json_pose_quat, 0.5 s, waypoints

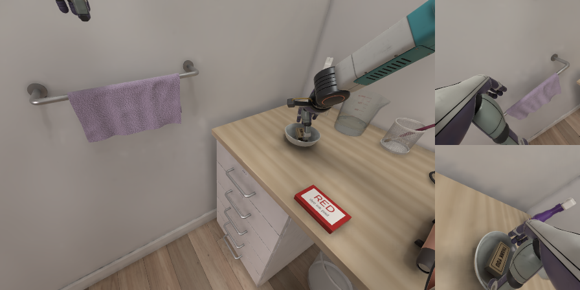R 465 -577 837, -7 -9 -99, 77 -64 1, 88, tips 16 -4 121, 21 103 119, 4 95 123, -12 98 119, -28 93 103. L 572 -40 1188, 0 0 -100, -100 0 0, 93, tips 15 10 122, 21 -103 119, 4 -105 123, -13 -106 119, -28 -102 98. Camera 149 -43 1204, 67 -39 -63, -50 -86 0
{"right": {"position": [0.465, -0.577, 0.837], "rotation": [0.028, 0.904, 0.423, -0.051], "gripper": 0.088, "thumb": [0.016, -0.004, 0.121], "index": [0.021, 0.103, 0.119], "middle": [0.004, 0.095, 0.123], "ring": [-0.012, 0.098, 0.119], "little": [-0.028, 0.093, 0.103]}, "left": {"position": [0.572, -0.040, 1.188], "rotation": [0.000, 0.707, -0.708, 0.000], "gripper": 0.093, "thumb": [0.015, 0.010, 0.122], "index": [0.021, -0.103, 0.119], "middle": [0.004, -0.105, 0.123], "ring": [-0.013, -0.106, 0.119], "little": [-0.028, -0.102, 0.098]}}

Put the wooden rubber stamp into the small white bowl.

{"right": {"position": [0.465, -0.577, 0.840], "rotation": [0.024, 0.905, 0.422, -0.049], "gripper": 0.093, "thumb": [0.015, -0.016, 0.119], "index": [0.021, 0.112, 0.114], "middle": [0.004, 0.112, 0.120], "ring": [-0.012, 0.111, 0.115], "little": [-0.028, 0.107, 0.095]}, "left": {"position": [0.572, -0.040, 1.187]}}
